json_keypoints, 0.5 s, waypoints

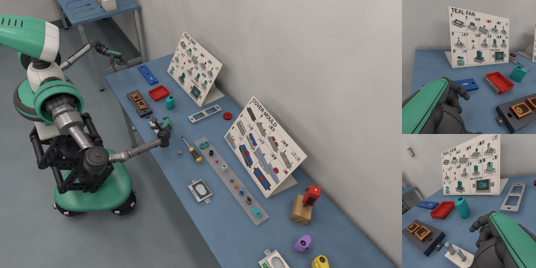R 452 -277 77, -22 79 -57, 96 28 1, 51, tips 15 2 125, 14 92 126, 7 44 74, -10 40 66, -22 39 59. L 442 237 116, -7 -73 -68, -100 9 0, 42, tips 15 -8 125, 15 -86 125, 6 -44 74, -10 -40 66, -22 -39 60. Base. Camera 105 -1268 1237, 34 54 -77, 85 -52 1
{"right": {"points": [478.7, -372.5, 144.8, 418.0, -287.1, 76.4, 485.9, -267.5, 77.1], "thumb": [15.1, 2.2, 124.5], "index": [14.4, 92.0, 125.7], "middle": [6.6, 43.8, 74.3], "ring": [-9.7, 40.3, 66.1], "little": [-21.5, 39.5, 59.5]}, "left": {"points": [450.2, 324.1, 198.0, 411.3, 239.3, 116.3, 473.4, 233.9, 116.1], "thumb": [14.9, -7.6, 124.6], "index": [15.5, -86.1, 125.4], "middle": [6.2, -43.8, 74.5], "ring": [-9.7, -40.2, 66.2], "little": [-21.6, -39.4, 59.8]}, "base": [0.0, 0.0, 0.000]}

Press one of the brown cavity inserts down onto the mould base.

{"right": {"points": [478.9, -372.6, 144.8, 417.9, -287.3, 76.4, 486.4, -267.5, 77.1], "thumb": [14.7, 1.3, 124.5], "index": [14.5, 92.2, 125.7], "middle": [6.6, 43.9, 73.6], "ring": [-9.8, 40.2, 65.4], "little": [-21.1, 39.4, 58.9]}, "left": {"points": [450.5, 115.9, 196.0, 412.3, 48.9, 98.9, 474.6, 42.6, 98.8], "thumb": [15.1, -7.7, 124.6], "index": [15.5, -85.6, 125.3], "middle": [6.2, -43.9, 74.5], "ring": [-9.8, -40.2, 66.8], "little": [-20.5, -38.9, 59.9]}}
